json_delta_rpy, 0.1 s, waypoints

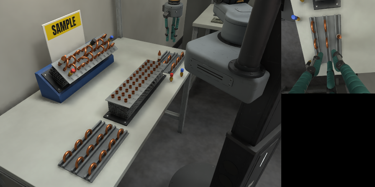R 590 -216 153, -1 0 -100, 46 89 0, 31. Base. Camera -292 692 678, 64 -49 -60, -61 -79 0

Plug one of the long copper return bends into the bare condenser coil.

{"arm": {"position": {"x": -1.3, "y": -6.6, "z": -42.0}, "rotation": {"roll": -0.3, "pitch": -0.4, "yaw": -6.0}}, "base": {"forward": -0.5, "left": -0.2, "turn_left": 0.0}}
